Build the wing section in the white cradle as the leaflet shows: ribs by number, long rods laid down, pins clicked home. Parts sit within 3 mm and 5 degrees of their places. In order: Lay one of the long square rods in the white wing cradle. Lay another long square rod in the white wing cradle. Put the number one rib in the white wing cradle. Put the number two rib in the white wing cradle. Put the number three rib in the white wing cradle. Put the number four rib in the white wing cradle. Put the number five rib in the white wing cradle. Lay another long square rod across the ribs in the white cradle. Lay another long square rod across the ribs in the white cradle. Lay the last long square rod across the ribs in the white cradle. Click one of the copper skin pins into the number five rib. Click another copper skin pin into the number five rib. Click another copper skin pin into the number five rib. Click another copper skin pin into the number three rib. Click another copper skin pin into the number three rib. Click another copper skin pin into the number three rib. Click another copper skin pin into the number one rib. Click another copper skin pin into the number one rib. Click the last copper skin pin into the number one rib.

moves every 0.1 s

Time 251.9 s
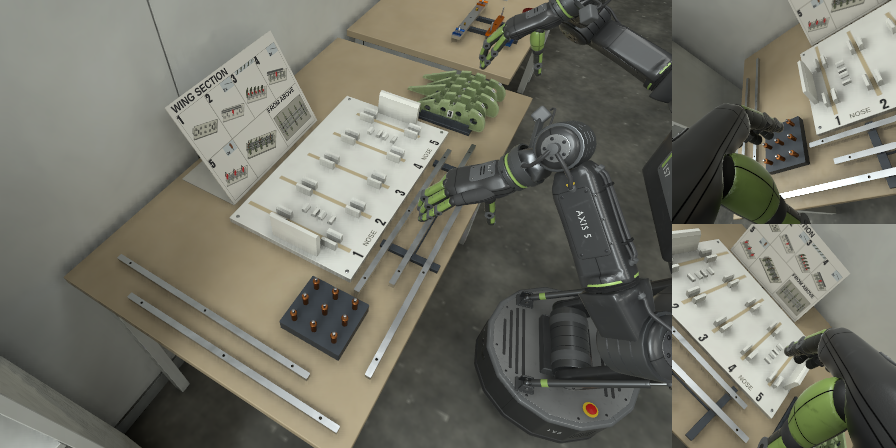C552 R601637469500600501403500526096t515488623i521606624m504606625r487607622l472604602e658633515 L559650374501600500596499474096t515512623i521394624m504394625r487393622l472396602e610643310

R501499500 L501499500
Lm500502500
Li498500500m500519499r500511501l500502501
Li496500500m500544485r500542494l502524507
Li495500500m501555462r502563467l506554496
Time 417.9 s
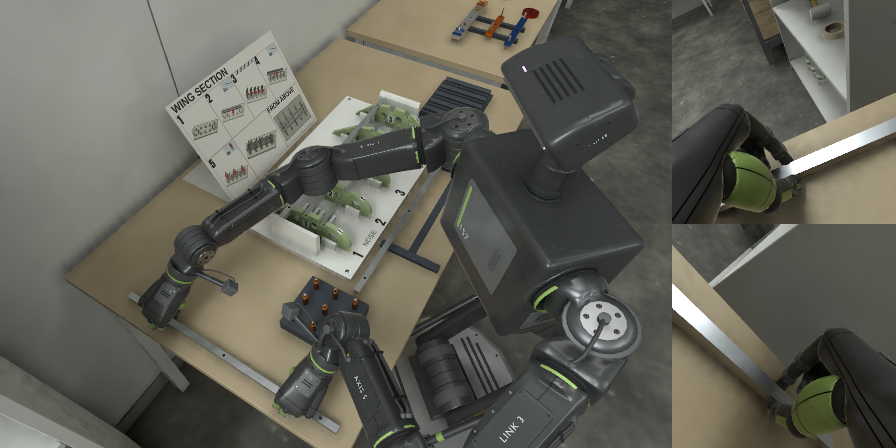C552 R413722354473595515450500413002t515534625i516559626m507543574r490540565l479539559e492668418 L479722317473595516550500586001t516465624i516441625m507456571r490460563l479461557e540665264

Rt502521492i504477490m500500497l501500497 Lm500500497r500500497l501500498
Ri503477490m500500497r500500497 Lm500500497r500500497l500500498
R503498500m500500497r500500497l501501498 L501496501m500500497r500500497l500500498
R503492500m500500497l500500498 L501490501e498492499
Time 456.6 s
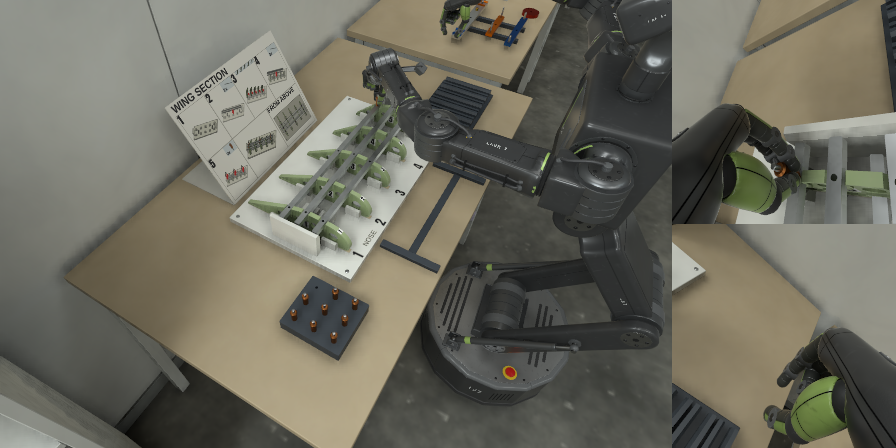C552 R593676580500600500409500542011t515528625i515565626m507543574r490540566l478539560e689643560 L537701528499600505501505400001t516462623i523450624m506443625r490457556l478458551e557653429

L500497499
L500496499
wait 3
Lt499490496i499502499m500508496
Lt500499500i500501500m500501500
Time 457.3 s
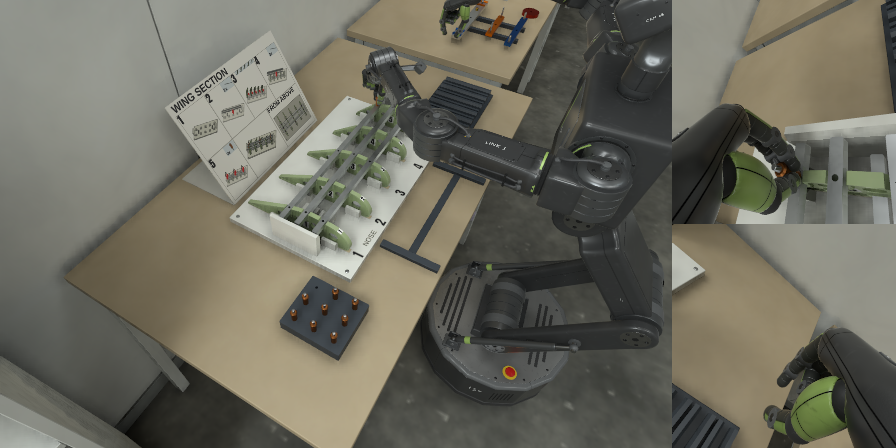C552 R593676580500600500409500542011t515528625i515565626m507543574r490540566l478539560e689643560 L537700528500600504501504400001t516462623i523449624m506443625r490457556l478458551e556652429

Lt500502500i500498500m500498500
Lt500504500i500496500m500496500
Lt499509500i502487501m500491500r500501502l500500501
Lt499510500i501485501m500492500r500503503l501502505
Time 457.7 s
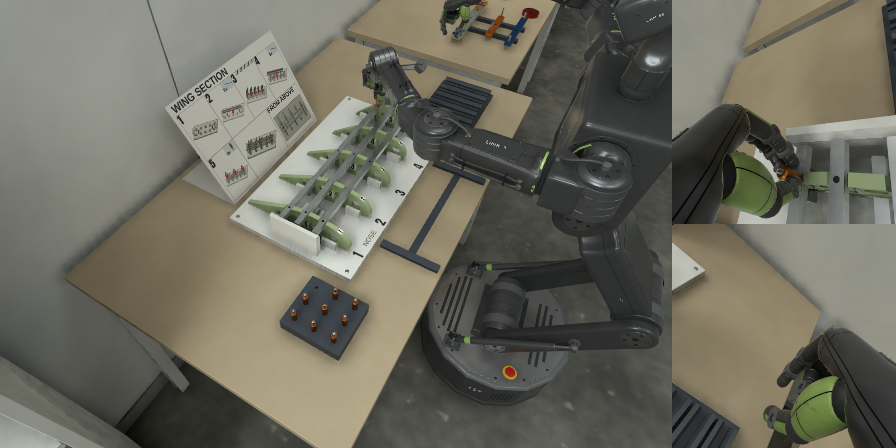C552 R593676580500600500409500542011t515528625i515565626m507543574r490540566l478539560e689643560 L537700529500600505501505400012t516468624i524444624m506438625r490458556l478458552e556652429

Lt499506501i500489501m500495500r500502506l500501503
L501499498m500499500r500501504l501502505
L501493498t500499500i499500500l501501504
L501482497r500500502l501501503
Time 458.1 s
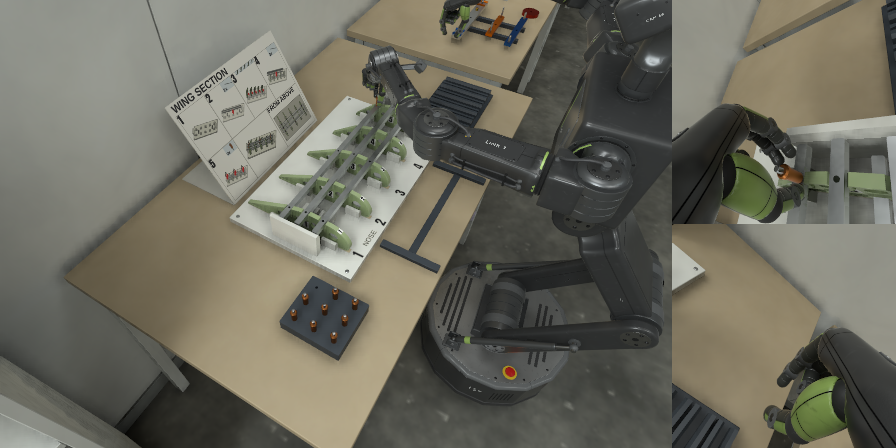C552 R593676580500600500409500542011t515528625i515565626m507543574r490540566l478539560e689643560 L537699528500600504501504400026t515474624i524433625m506433625r490460562l479461557e556652429

L499472490r500500502l500500502
L497467477500499500500r500500502e485481477
L493473463501498500500r500500502e478483462
L490486451501498500500r500500502
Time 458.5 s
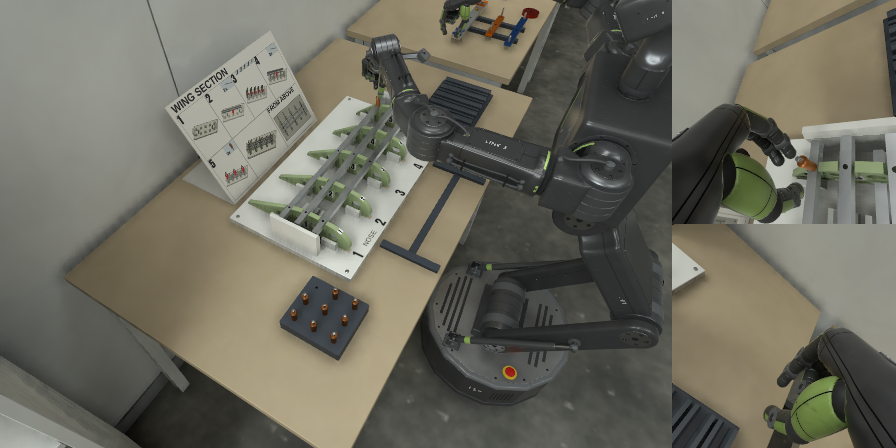C552 R593676580499600500409500542011t515528625i515565626m507543574r490540566l478539560e690642560 L536687520499600505502505400025t515473624i523434625m506433625r490460564l478461559e550645419

L489497445500498500500
L489499444500498500500r500500501
L490499445500498499500e488501449
L490500444499497499500e493499448
